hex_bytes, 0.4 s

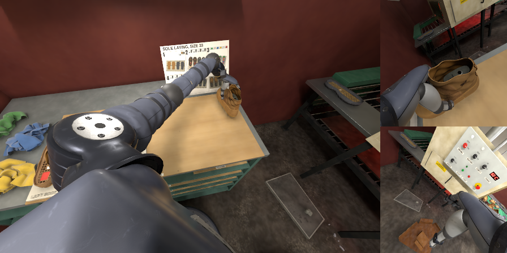R 562 277 -106, 0 100 0, 94 0 34, 96, tips 15 -12 123, 21 106 124, 4 106 125, -13 107 122, -28 104 102. L 218 538 611, 4 98 -21, -98 0 -20, 63, tips 16 -12 125, 21 -90 128, 4 -91 125, -12 -89 122, -28 -91 109. Base. Head 45 53. Camera 641, 0 80 60, 100 0 0

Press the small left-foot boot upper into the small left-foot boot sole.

80080080080080080000080080080080080080080080080080080080080080080082E86E7D68008008007EF800800800800800800800800800800800800800800800800800800800800
